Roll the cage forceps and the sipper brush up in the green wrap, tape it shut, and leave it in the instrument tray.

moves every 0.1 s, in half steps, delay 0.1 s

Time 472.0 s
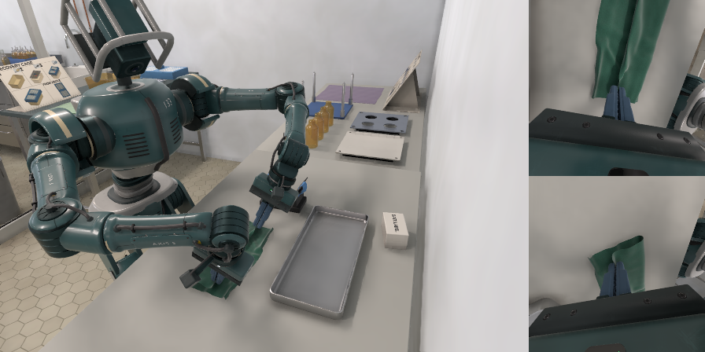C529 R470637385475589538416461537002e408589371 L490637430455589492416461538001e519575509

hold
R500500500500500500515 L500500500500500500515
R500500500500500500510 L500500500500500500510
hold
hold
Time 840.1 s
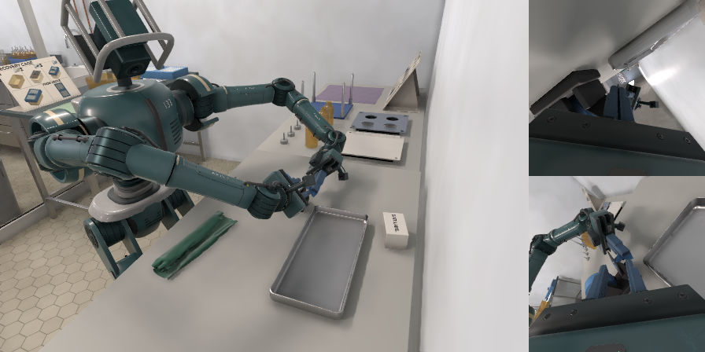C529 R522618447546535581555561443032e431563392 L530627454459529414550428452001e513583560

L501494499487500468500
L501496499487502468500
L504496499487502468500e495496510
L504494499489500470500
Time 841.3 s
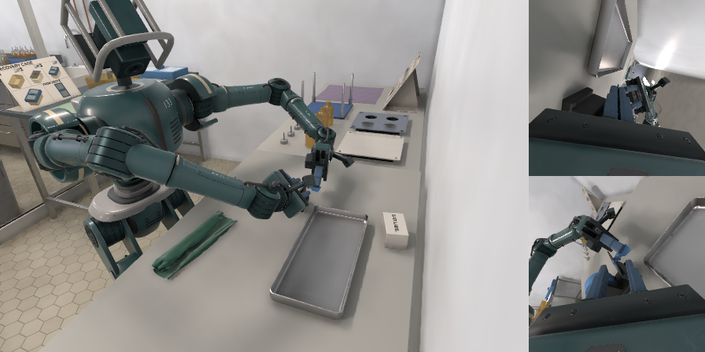C529 R522618447546535581555561443032e431563392 L532623453476525406492403476001e510585567

L500494500488500475500
L500494500487502474500
L500494500486502475500
L499494501487502477500
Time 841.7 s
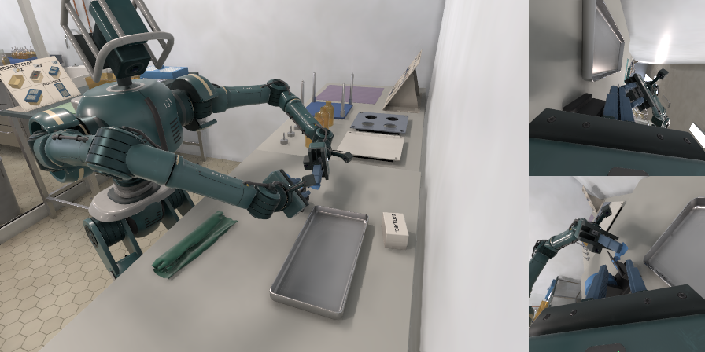C529 R522618447546535581555561443032e431563392 L532621453479521405477404484001e509586568

L499492501487502477500
L497492500487502477500
L497494500487502477500
L499494501485504478500
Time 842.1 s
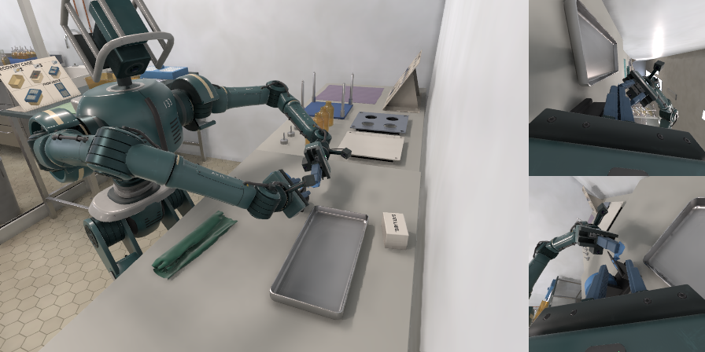C529 R522618447546535581555561443032e431563392 L531620453480516403461408493001e508588570

L499494501485504478500
L496494501487504477500
L496492501485504478500
L497494503485506478500
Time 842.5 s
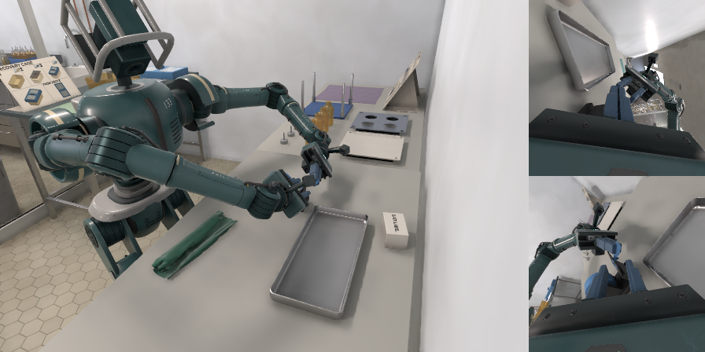C529 R522618447546535581555561443032e431563392 L530618454480509403446416503001e507589570

L496496501485506481500
L496494501485506481500
L496494501485508481500e505504493
L496494501484508479500e505504490
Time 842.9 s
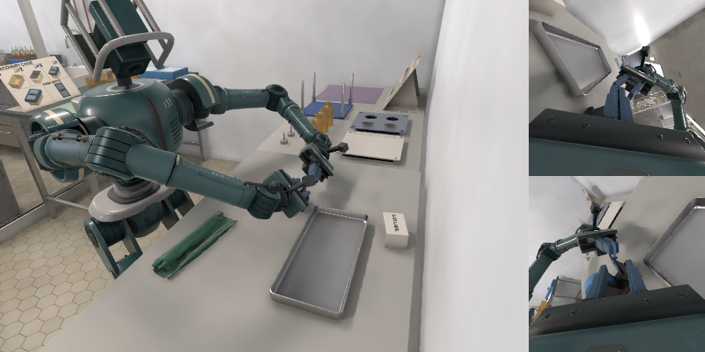C529 R522618447546535581555561443032e431563392 L530617454476502403435425514001e507591569

L494494500484508479500
L496496501485506481500
L499498501492504488500
hold
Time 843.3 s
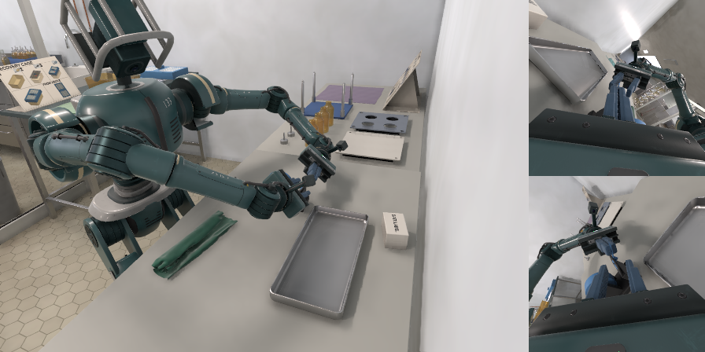C529 R522618447546535581555561443032e431563392 L529616454471497404427436524001e508592568

hold
hold
R504498502504498496503
R507494502509498495497e499528493
R508494500510496493500
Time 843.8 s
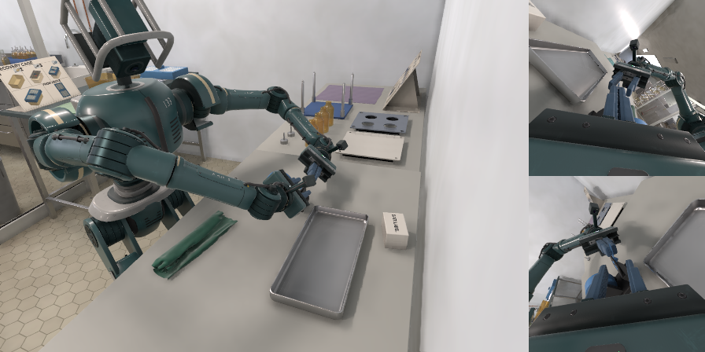C529 R522618447546532583557561445033e431566391 L529616454471497404427436524001e508593568

R508494500512496492500
R508494500512496492497
R508496500512498495500
R507498502512498495500
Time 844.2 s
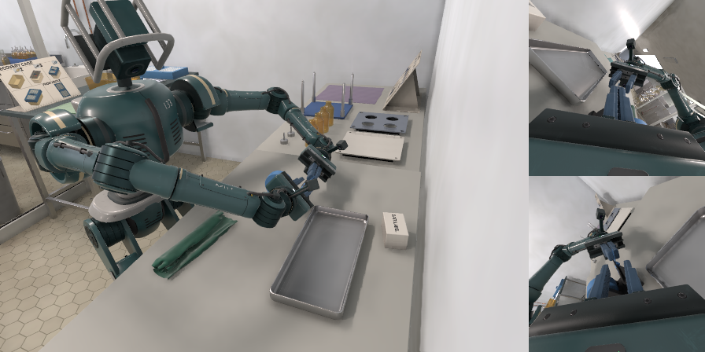C529 R524617447545523586561562451026e432572391 L529616454471497404427436524001e508593568

R505498506509496495500
R505502506507496496500
R507500507507498496500
R505502509509498495503
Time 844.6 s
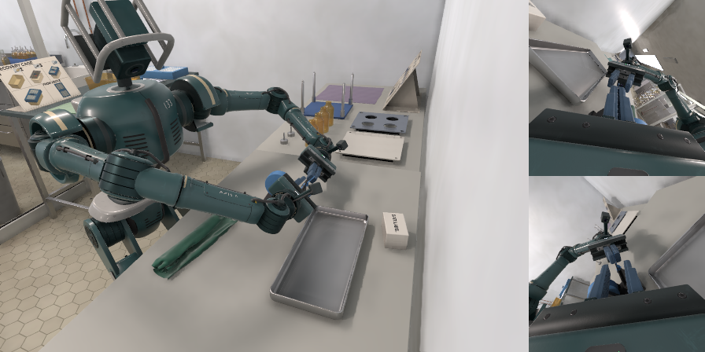C529 R525617448544516588564563457026e433577392 L529616454471497404427436524001e508593568

R505498509507498496500
R505502509504498499497
R505500509
R504502510500500500497
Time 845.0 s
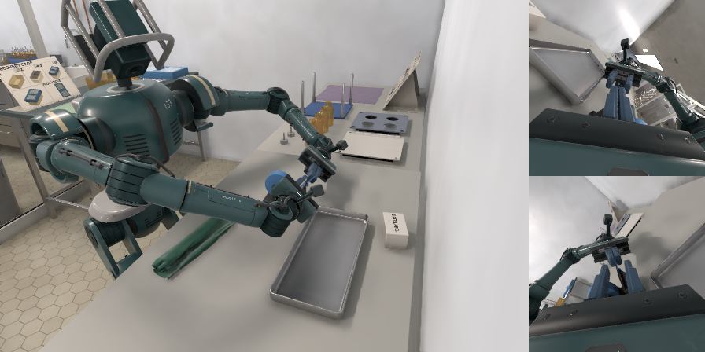C529 R527617450543512589566564460026e434580394 L529616454471497404427436524001e508593568

R505502512500500500500
R507502510
R507500510
R505498512
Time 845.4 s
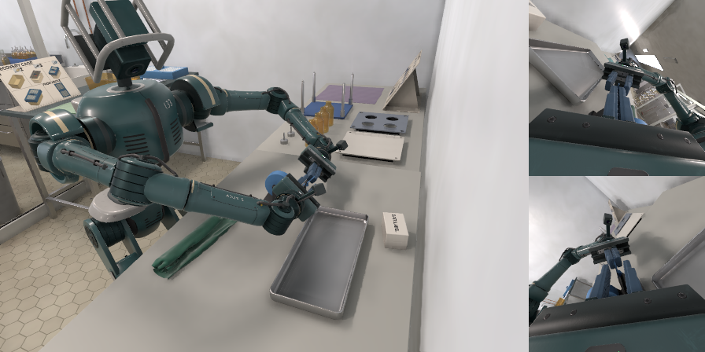C529 R528617452543512590566564460024e435580395 L529616454471497404427436524001e508593568

R504500513
hold
R501500501
hold
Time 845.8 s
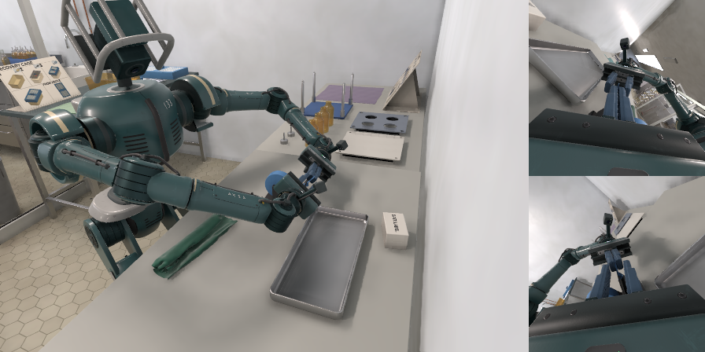C529 R528617454543512589566564460024e436580396 L529616454471497404427436524001e508593568

hold
R500500500500500500496
hold
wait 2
R499500501500500500496
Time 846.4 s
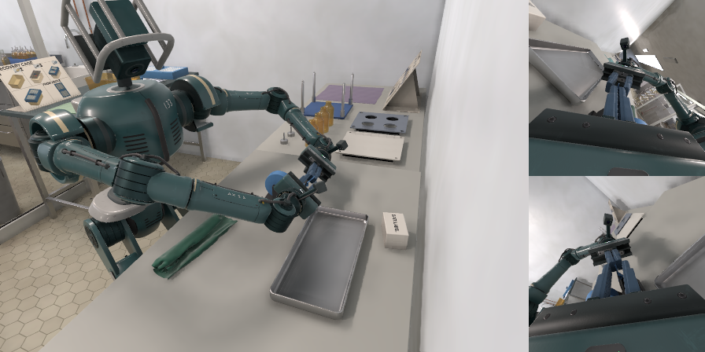C529 R528617454543512589566564460020e436580396 L529616454471497404427436524001e508593568

hold
hold
hold
R501500501500500500496
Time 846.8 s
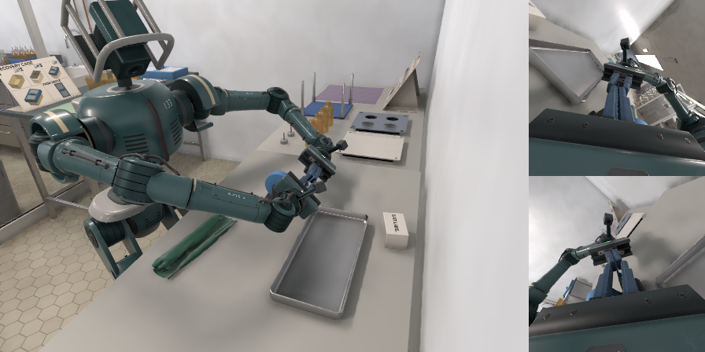C529 R528617454543512589566564460012e436580396 L529616454471497404427436524001e508593568

hold
R501500501500500500497
hold
hold
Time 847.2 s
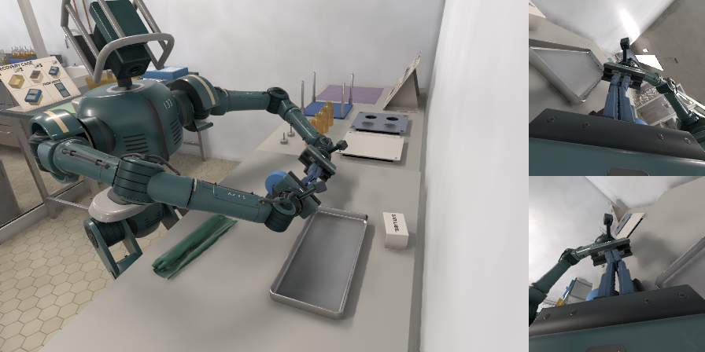C529 R528617454543512589566564460008e436580396 L529616454471497404427436524001e508593568

hold
R500500500500500500497
hold
R500500500500500500505
hold
R500500500500500500497
hold
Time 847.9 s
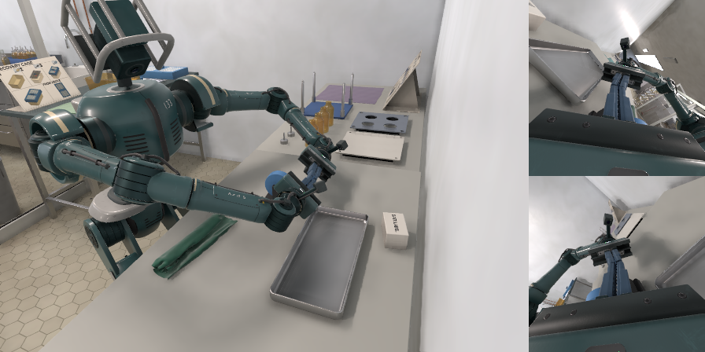C529 R528617454543512589566564460003e436580396 L529616454471497404427436524001e508593568

hold
hold
hold
R500500500500500500505
hold
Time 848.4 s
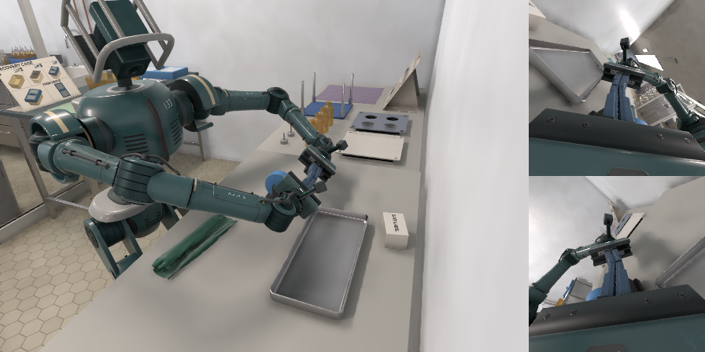C529 R528617454543512589566564460001e436580396 L529616454471497404427436524001e508593568

hold
L500500500500500500515
L500500500500500500506
hold
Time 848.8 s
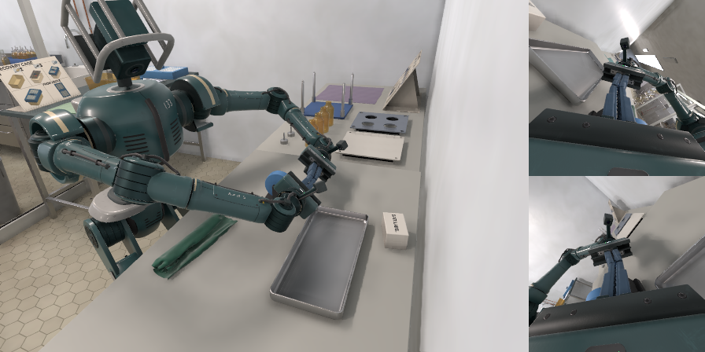C529 R528617454543512589566564460001e436580396 L529616454471497404427436524005e508593568

hold
L500500500500500500507
hold
hold
hold
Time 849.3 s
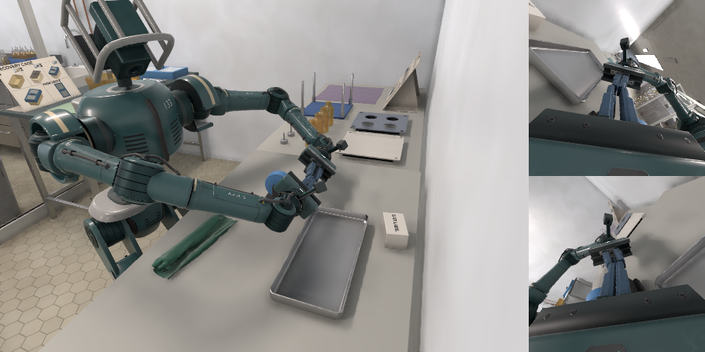C529 R528617454543512589566564460001e436580396 L529616454471497404427436524012e508593568

L499500499500500500506
hold
hold
L500500500
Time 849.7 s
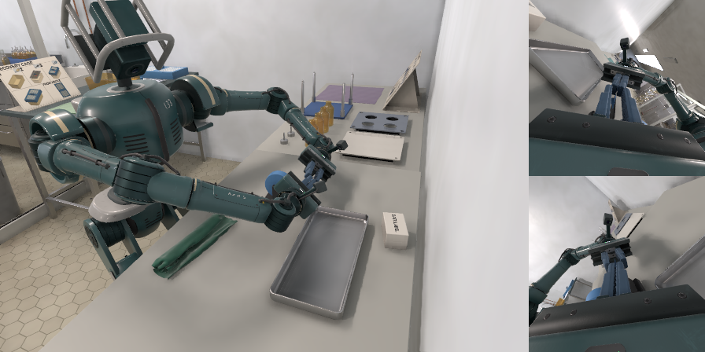C529 R528617454543512589566564460001e436580396 L529616454471497404427436524018e508593568

hold
L503500503
L503500506
L504500507
L503498506
L504498504
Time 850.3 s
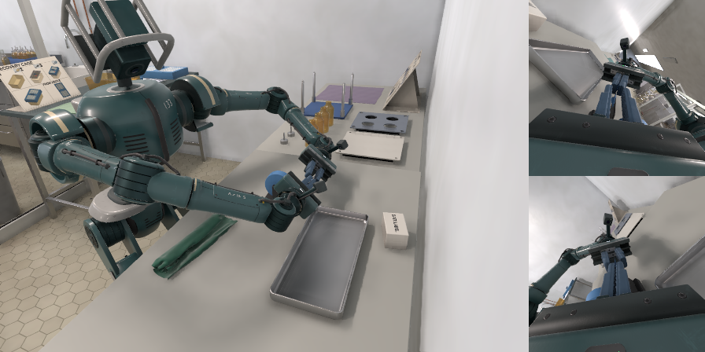C529 R528617454543512589566564460001e436580396 L529616455471497404427436524018e508593568

L504498507
L507498510
L506498513
L506500513
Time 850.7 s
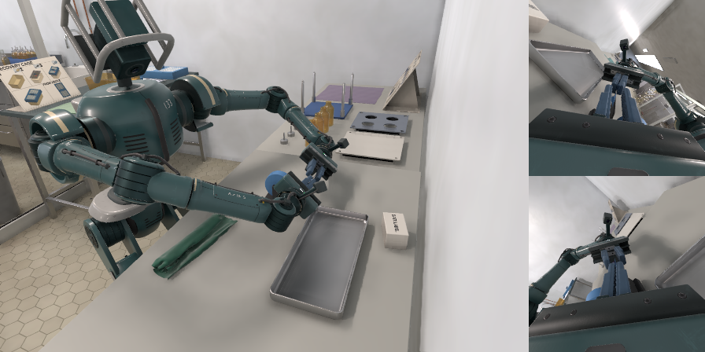C529 R528617454543512589566564460001e436580396 L530616457471497404427436524018e507592569

L505500512
L507498510
L507498510
L505498512
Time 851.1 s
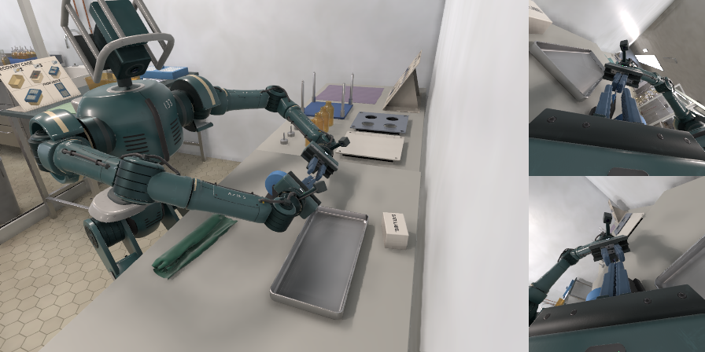C529 R528617454543512589566564460001e436580396 L532616460471497404427436524018e507592570

L504498510
L503498506
hold
hold
